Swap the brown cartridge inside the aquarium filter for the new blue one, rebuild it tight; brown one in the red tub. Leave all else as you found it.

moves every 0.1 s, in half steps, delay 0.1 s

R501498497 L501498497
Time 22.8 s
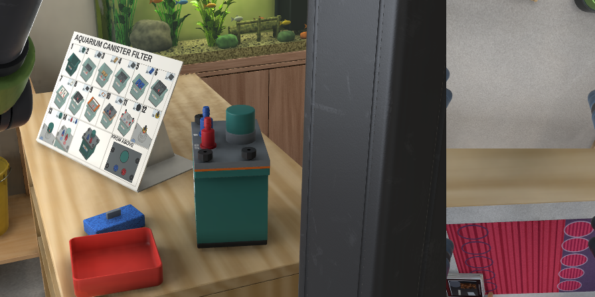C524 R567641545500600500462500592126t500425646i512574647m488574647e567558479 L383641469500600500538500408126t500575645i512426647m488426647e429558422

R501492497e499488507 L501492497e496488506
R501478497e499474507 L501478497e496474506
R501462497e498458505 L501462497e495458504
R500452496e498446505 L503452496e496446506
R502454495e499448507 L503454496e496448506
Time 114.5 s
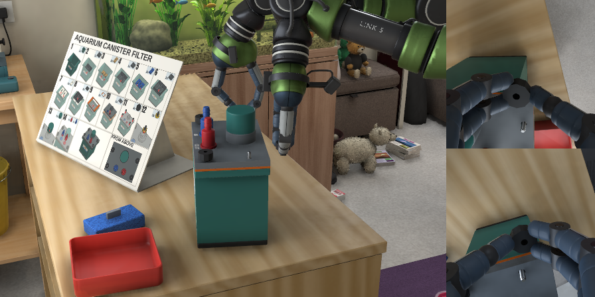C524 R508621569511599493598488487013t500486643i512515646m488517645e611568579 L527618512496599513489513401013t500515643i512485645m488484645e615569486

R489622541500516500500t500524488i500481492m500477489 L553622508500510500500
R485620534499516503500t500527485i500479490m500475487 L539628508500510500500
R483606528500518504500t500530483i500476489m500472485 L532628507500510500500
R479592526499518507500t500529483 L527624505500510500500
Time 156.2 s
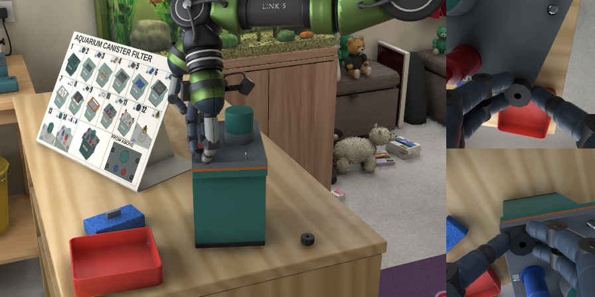C524 R487616554512599494599488498017t500481645i512514646m488517646e590556572 L489616509493599510526512404017t500518644i512484646m488483646e577542494

R491470495497592508500t500494500i500510500m500507500 L467442509503592521500t500507500i500492500m500493500
R488468497495624509500t500492500i500511500 L472452507502624517500t500507501i500491500m500493500
R486464498495646509500t500492500i500508500 L478460506500646513500t500504501i500494500
R480458501494656512500t500493500i500503500 L484468503499654512500
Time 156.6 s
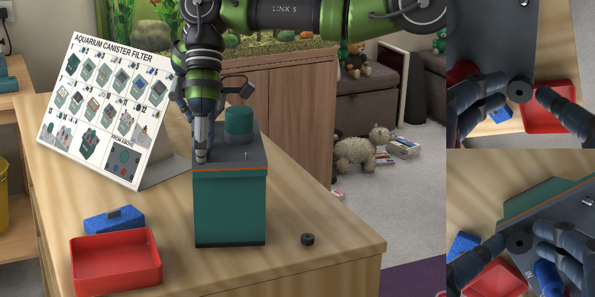C524 R488616553509599488586487452031t500476645i512524646m488524646e589554569 L489615509498599514477514404031t500525645i512476646m488477646e583549492

R473448500494660514500t500494501 L487476504498658510500
R465438497493644517500t500498501 L489482501496642511500
R464432495493610519500t500502501 L491484500498608510500t500501500
R463430493496578520500t500504500 L493484499498574510500
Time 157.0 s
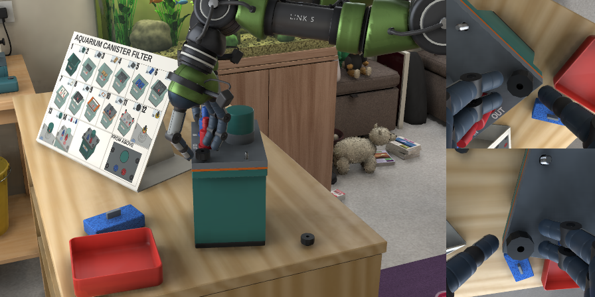C524 R488617554498599485522486404037t500470645i512525646m488524646e583548566 L488614510508599511413513452033t500525645i512475646m488475646e589555488

R462426490494554520500t500503500 L496482500499552507500
R456422488494544520500 L495480503501544506500
R454420487493542523500 L493476503502542508500
R449416487492542524500 L489474505502542508500
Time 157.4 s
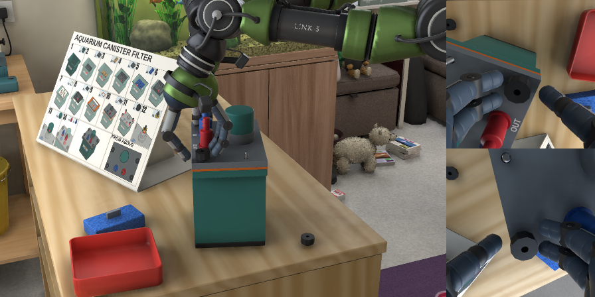C524 R489617554494599488490488401034t500474645i512525646m488524646e579544565 L488615509511599507403513481034t500526645i512475646m488475646e589555487

R467438491493540519500 L489474505503542510500
R455420489492532524500 L489474505502532508500
R449412487493520528500
Ri500501501 L490474503502508508500
